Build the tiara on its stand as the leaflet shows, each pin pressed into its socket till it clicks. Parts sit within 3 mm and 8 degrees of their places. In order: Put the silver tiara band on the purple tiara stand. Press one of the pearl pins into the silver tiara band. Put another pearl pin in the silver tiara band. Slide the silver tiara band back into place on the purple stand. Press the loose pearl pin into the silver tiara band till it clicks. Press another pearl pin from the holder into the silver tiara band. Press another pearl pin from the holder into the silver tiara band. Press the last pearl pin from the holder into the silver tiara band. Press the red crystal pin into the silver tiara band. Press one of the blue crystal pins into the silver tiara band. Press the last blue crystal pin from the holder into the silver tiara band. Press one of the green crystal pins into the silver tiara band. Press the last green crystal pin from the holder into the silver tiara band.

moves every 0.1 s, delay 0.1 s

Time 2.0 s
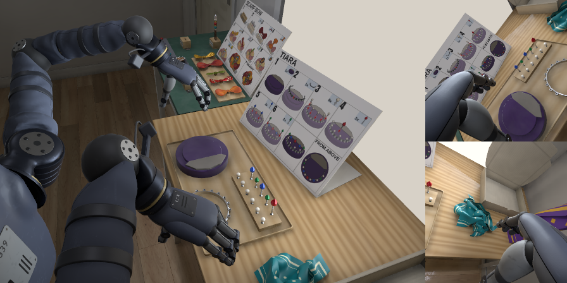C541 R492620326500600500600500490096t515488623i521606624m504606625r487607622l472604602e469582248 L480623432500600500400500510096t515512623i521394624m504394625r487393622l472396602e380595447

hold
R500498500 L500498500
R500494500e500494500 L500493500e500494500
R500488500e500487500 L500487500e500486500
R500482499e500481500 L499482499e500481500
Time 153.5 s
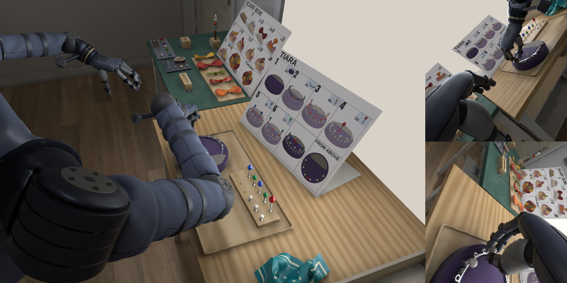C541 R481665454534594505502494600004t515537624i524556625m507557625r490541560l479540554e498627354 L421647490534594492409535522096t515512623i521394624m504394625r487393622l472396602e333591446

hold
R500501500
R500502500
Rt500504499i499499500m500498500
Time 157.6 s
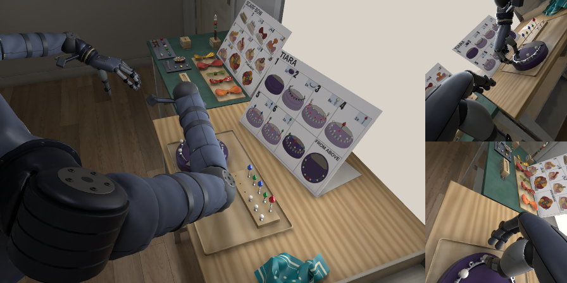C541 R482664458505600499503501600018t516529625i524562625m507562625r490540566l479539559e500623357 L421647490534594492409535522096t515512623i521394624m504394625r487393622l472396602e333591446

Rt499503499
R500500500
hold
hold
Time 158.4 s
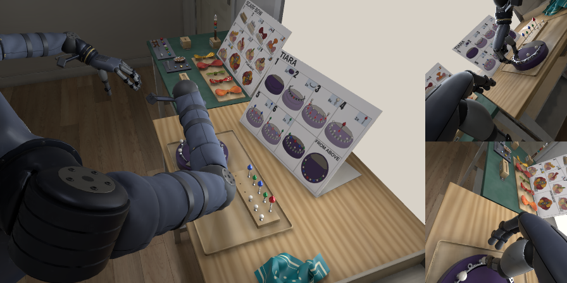C541 R481663459505600499503501600016t515531624i524562625m507562625r490540566l479539559e499623357 L421647490534594492409535522096t515512623i521394624m504394625r487393622l472396602e333591446

R501505499
R501506499
R501508499
R501509499
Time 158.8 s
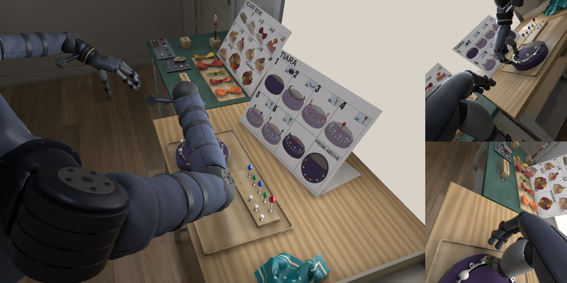C541 R481664458505600500503500600015t514531624i524562625m507562625r490540566l479539559e499623357 L421647490534594492409535522096t515512623i521394624m504394625r487393622l472396602e333591446

R502511499
hold
Rt502500500
hold
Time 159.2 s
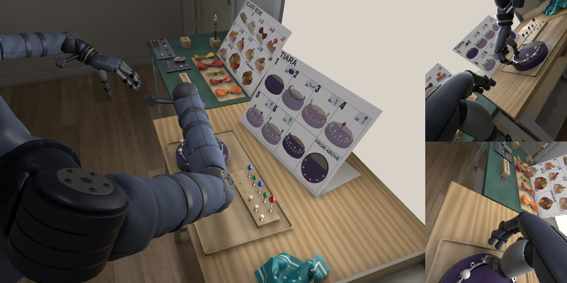C541 R481664458505600500503500600015t514532624i524562625m507562625r490540566l479539559e499624357 L421647490534594492409535522096t515512623i521394624m504394625r487393622l472396602e333591446

hold
R501510499t503499501
R500511499
R500512499
R501513499
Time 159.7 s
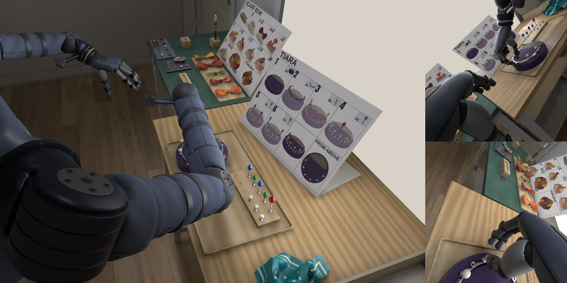C541 R481665458505600500503500600015t514532624i524562625m507562625r490540566l479539559e499624357 L421647489534594492409535522096t515512623i521394624m504394625r487393622l472396602e333591446

Rt504498502
R502513499
hold
R502514499t505497501
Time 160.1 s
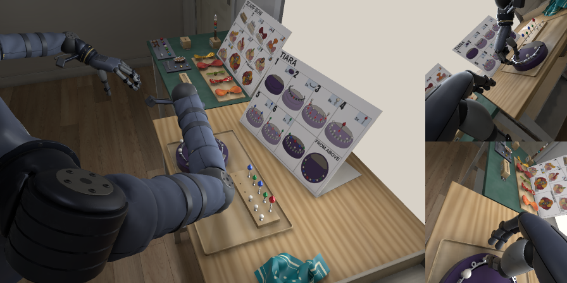C541 R481664458506600500503500600014t514533624i524562625m507562625r490540566l479539559e499624357 L421647489534594492409535522096t515512623i521394624m504394625r487393622l472396602e333591446

R502513499
R502508500
R502503500
R501499501t504496502
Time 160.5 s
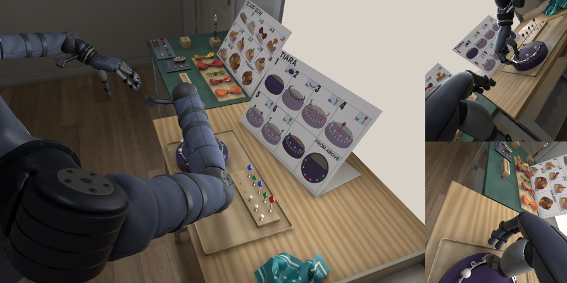C541 R481664458505600499503501600014t516532624i524562625m507562625r490540566l479539559e499624357 L421647490534594492409535522096t515512623i521394624m504394625r487393622l472396602e333591446

R501496500
R500497498501505500500
R500500495501510500500t499500500
R500503493500511500500t497502499
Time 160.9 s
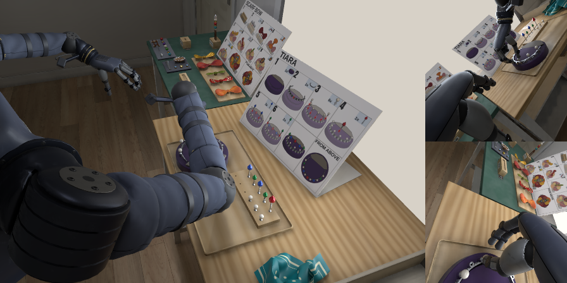C541 R481663457505600499508500600018t519529626i524562625m507562625r490540566l479539559e499624357 L421647490534594492409535522096t515512623i521394624m504394625r487393622l472396602e333591446

R500505493500511500500
R500507494500510500500t498502499
R500507497500509500500
R500506499
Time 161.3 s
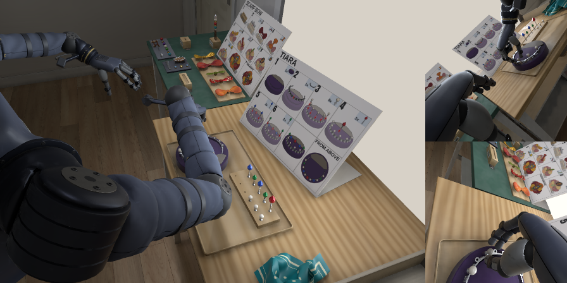C541 R481666455505600499524500597016t516531625i524562625m507562625r490540566l479539559e498627355 L421647490534594492409535522096t515512623i521394624m504394625r487393622l472396602e333591446

R500503499500502500500
hold
R500500500
Rt499505500i500497500m500496500
Rt499506500i500496500m500495500
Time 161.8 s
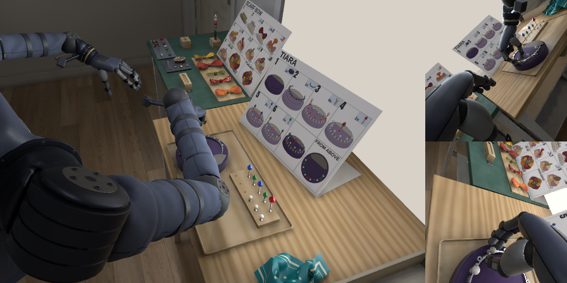C541 R481667455505600498527500596015t516532625i524562625m507562625r490540566l479539559e496628355 L421647490534594492409535522096t515512623i521394624m504394625r487393622l472396602e333591446

Ri500496500m500495500
Rt500502499i499500500m500499499
Rt501506498i499499500m499499499r500501499l500500499
Rt501504498i499500499r500500497l501500497
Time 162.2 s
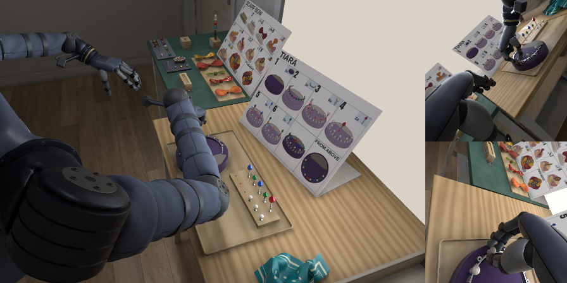C541 R481667455505600498527500596007t515536625i524558625m507557625r490540566l479539559e496628355 L421647490534594492409535522096t515512623i521394624m504394625r487393622l472396602e333591446

Rt501504499i500499500
Rm500498499r500500497
Rt500504499i500498500l500501498
R500499500500498500500t500505498r500501498
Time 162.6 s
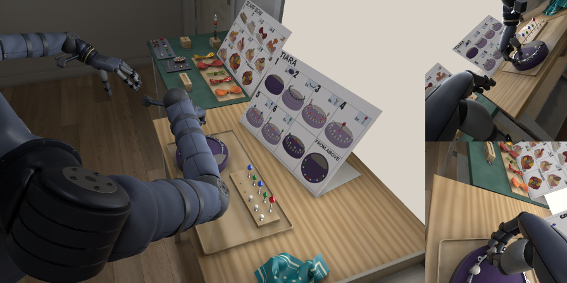C541 R481667455505600498527500596006t515537624i523559625m506557625r490540563l479539557e496628355 L421647490534594492409535522096t515512623i521394624m504394625r487393622l472396602e333591446

R500499500500492500500r500501498l500501498
R500500499500485500500t500505499i500498499m500498500r500501498
R500500499500481500500r499501498l500501498
R499500499500481500500t500505499r499501498
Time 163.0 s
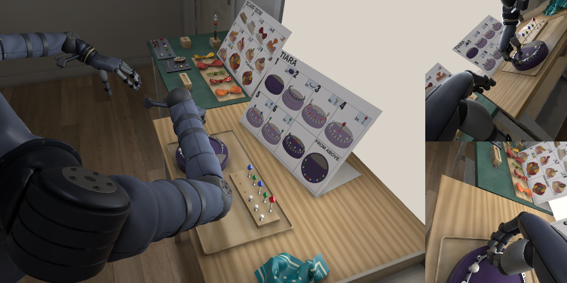C541 R481667454505600499515500599005t515538624i524558625m506557625r490541560l479540554e498627354 L421647490534594492409535522096t515512623i521394624m504394625r487393622l472396602e333591446

R500500499500481500500t500506498i499497499m500498499
R500500499500481500500m500497499r500501499l500500499
R499500499500481501500r500501499
R500500499500482501500t498504499m500498499
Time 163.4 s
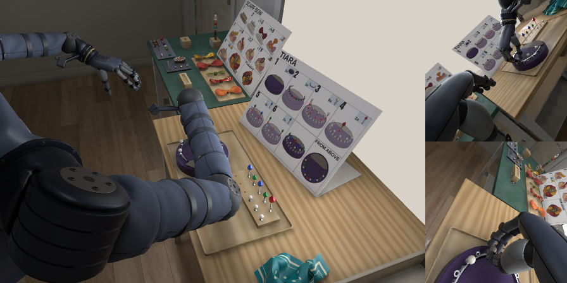C541 R481667454506600500486501599004t516538624i524558625m506556625r490542558l479541553e502625353 L421647490534594492409535522096t515512623i521394624m504394625r487393622l472396602e333591446

R500500500500489500500
R500500500500496500500
Rr500499500
hold
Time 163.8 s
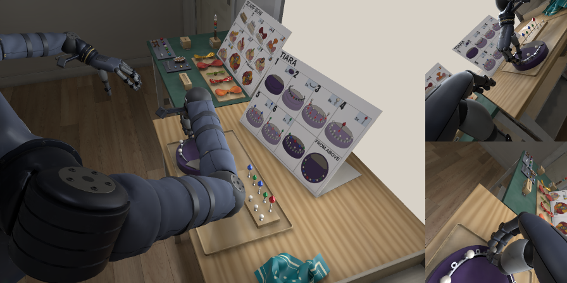C541 R481667454505600501469501595004t515537624i523558625m506556625r490543558l478541552e504623354 L421647490534594492409535522096t515512623i521394624m504394625r487393622l472396602e333591446

R500500500500499500500
R500500500500495500500
R500500500500490500500
R500500500500488500500
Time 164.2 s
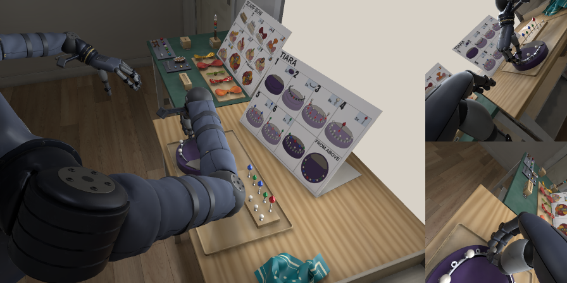C541 R481667454505600501466500594004t515537624i523557625m506556625r490542558l478541552e504623354 L421647490534594492409535522096t515512623i521394624m504394625r487393622l472396602e333591446

R500500500500488500500
R501500500500492500500t501506498
R501499500t501505499i500499500l500500501
Rt501502499r500500501
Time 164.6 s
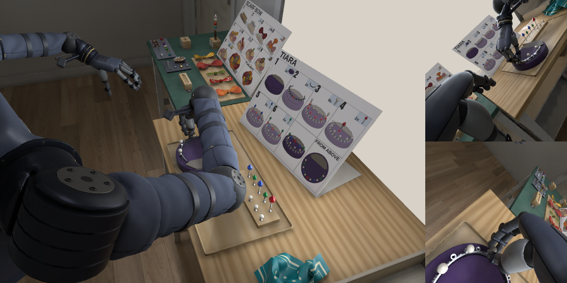C541 R481667454505600502451501587001t515540624i523556624m506555624r490542558l479541552e504621355 L421647490534594492409535522096t515512623i521394624m504394625r487393622l472396602e333591446

hold
Rt500501500
Rt500501500i500499500
Rt500499500i500501500m500501500r500500499
Rt500498500i500503500m500503500
Rt500497500i500504500m500504500
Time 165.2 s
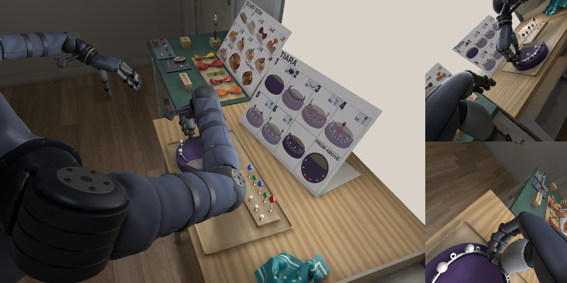C541 R481667454505600502451500587002t515539624i523557625m506555624r490542558l479541553e504621355 L421647490534594492409535522096t515512623i521394624m504394625r487393622l472396602e333591446

hold
Rt500496500i500501500m500503501r500499503l500499502
Rr500499505l500499504
Rt500497500i500501500m500502501r500499506l500499504
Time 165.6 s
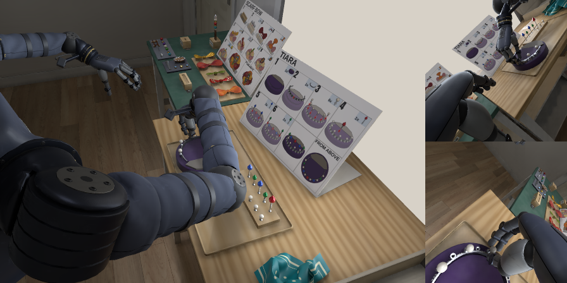C541 R481667454505600502451500587009t515535624i523560625m506559624r490541560l479540554e504621355 L421647490534594492409535522096t515512623i521394624m504394625r487393622l472396602e333591446

R499497500t500498501r500500505l500499504
R498495500t500503501i500497501m500497501
R499496500m500496500r500500502e503496501
Rt500506500i500495500m500495500
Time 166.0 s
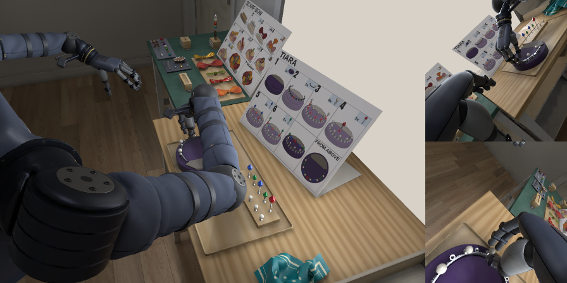C541 R480665454505600502451500587009t515535625i523560626m506559626r490541565l479539559e504621355 L421647490534594492409535522096t515512623i521394624m504394625r487393622l472396602e333591446

Rt500506500i500494500m500494500
Rt500504500i500494500
Rt500503499i500498499m500499499
Rt501507497i499497498m500498498r500500499
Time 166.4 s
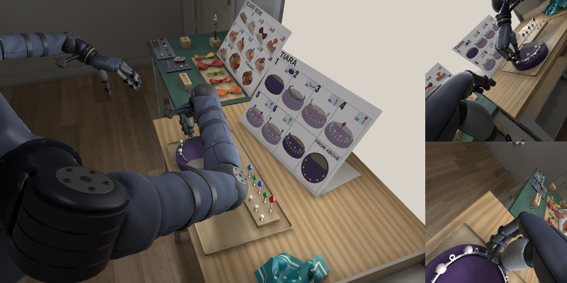C541 R481665454505600502451500587000t515539625i524554626m506553626r490540566l478539559e505620355 L421647490534594492409535522096t515512623i521394624m504394625r487393622l472396602e333591446

Rt501512496i499495498m500495497r500500497l501500498
Rt501514495i499494498m500493497
R500500500t501508498i499496499m500495499r500500497l501500497
R500502500r500500497
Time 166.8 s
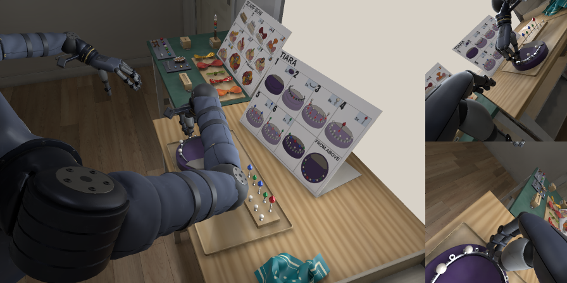C541 R481665454505600502451501587000t515543624i524553625m506553625r490540564l479539557e505620355 L421647490534594492409535522096t515512623i521394624m504394625r487393622l472396602e333591446

R499503500l500500498
R500504500r500501498l500501498
R500505500
R500506499
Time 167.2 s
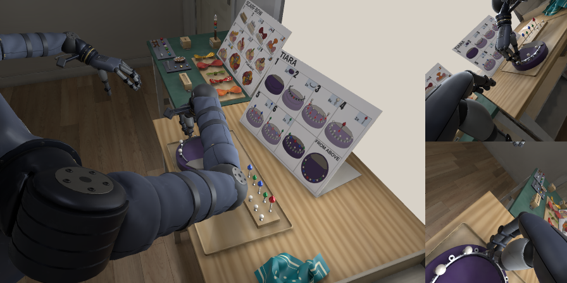C541 R480666455505600503451500587000t515542624i523552625m506552626r490541561l479540555e505620356 L421647490534594492409535522096t515512623i521394624m504394625r487393622l472396602e333591446

hold
hold
R501507499
R501509499
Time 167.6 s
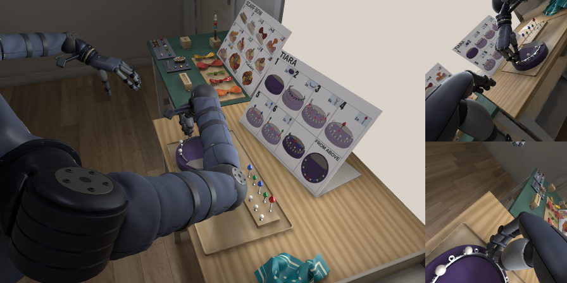C541 R480666455505600503451500587000t515542624i523552625m506552626r490541560l479540554e505620355 L421647490534594492409535522096t515512623i521394624m504394625r487393622l472396602e333591446

hold
hold
hold
R500506500t501506498i500498499m500498498
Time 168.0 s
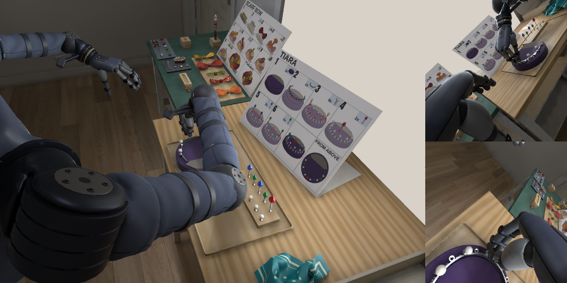C541 R480666455505600503451500587000t515542624i523552625m506552625r490541560l479540554e505620356 L421647490534594492409535522096t515512623i521394624m504394625r487393622l472396602e333591446

R500504500t501499499i500503500m500503499r500500502l500500502
R500501500t500492500i501508500m500509500l500498503
R500497501t500490500i501509500m500510500
R500490500t500490501i500508500m500509501r500500502l500499503
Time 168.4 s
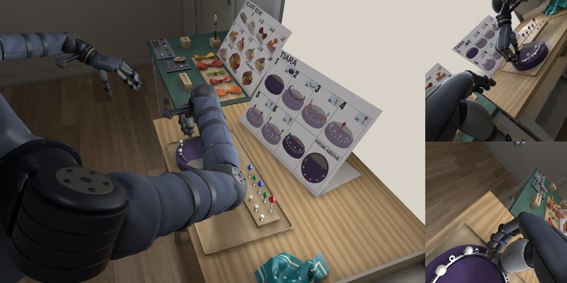C541 R480666455505600502451500587004t515538624i524557625m506557625r490541562l479539557e505620356 L421647490534594492409535522096t515512623i521394624m504394625r487393622l472396602e333591446

R502485497m500504500r500500502
R512486485501497499500t500498500i499501500m500501500r500500502
R521490472502494499500r500500502
R528496463503493499500
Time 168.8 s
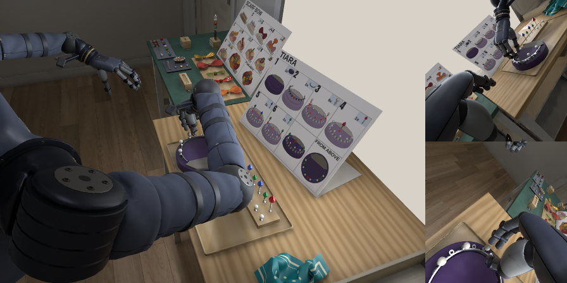C541 R483660451506600503448500586017t515531624i524563625m506563625r490541564l479539559e508619354 L421647490534594492409535522096t515512623i521394624m504394625r487393622l472396602e333591446

R531499458503492499500r500499501l500500501
R533501456502492499500r500499501
R533503456502492499500
R532504456502491499500
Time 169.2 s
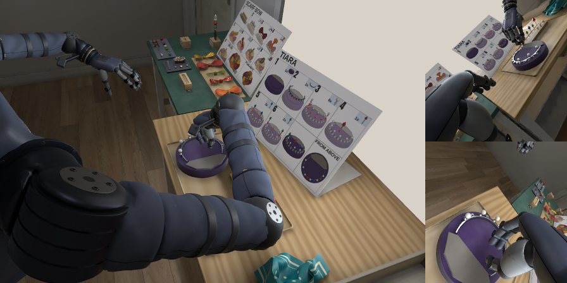C541 R497660432507599509439497579017t515531624i523562625m506563625r490540566l479539560e519622336 L421647490534594492409535522096t515512623i521394624m504394625r487393622l472396602e333591446

R532504456502491499500
R532504457503492499500
R532505457503492499500
R531505458502492499500e511490459
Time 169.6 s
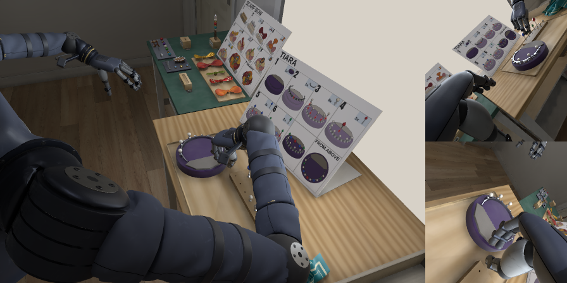C541 R511662413508599515429495571017t515531624i523562625m506563625r490540566l479539560e526621316 L421647490534594492409535522096t515512623i521394624m504394625r487393622l472396602e333591446

R530506459502492498500
R526506464502493498500
R522505471501494499500
R516503480501496500500
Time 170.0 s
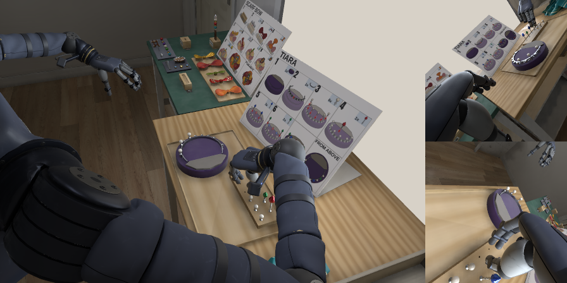C541 R523664397509598519422495562017t515531624i523562625m506563625r490540566l479539560e530617299 L421647490534594492409535522096t515512623i521394624m504394625r487393622l472396602e333591446

R510502488501498500500
R505501494500499500500
hold
hold
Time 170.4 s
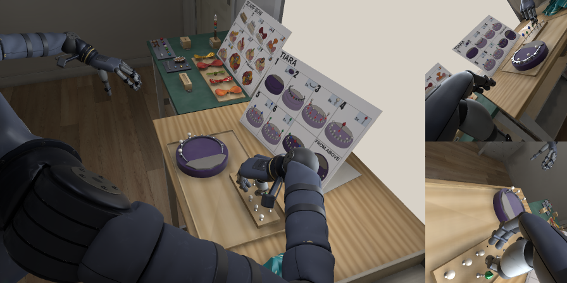C541 R527665392508598520420494559017t515531624i523562625m506563625r490540566l479539560e530616293 L421647490534594492409535522096t515512623i521394624m504394625r487393622l472396602e333591446

hold
R499506501
R499512502
R499515502
R500515501499500499500
